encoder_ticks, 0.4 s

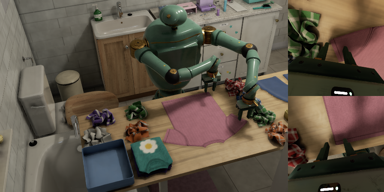R joints 89 -20 -92 86 116 -116 145, 323 166 37, 0 -5 -100, -1 -100 5, 46. L joints 104 30 -108 65 127 -88 57, 632 238 35, 0 -5 -100, -1 -100 5, 46. Torso joints 235. Base. Camera 1745 -585 1243, -77 17 -62, 26 96 -7
3056,1824,1000,3026,3369,733,3694,46,3232,2394,822,2783,3491,1051,2700,46,235,0,0,2048

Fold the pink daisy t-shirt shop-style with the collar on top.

3040,1823,983,3026,3345,744,3692,46,3215,2396,823,2780,3475,1067,2690,46,235,0,0,2048
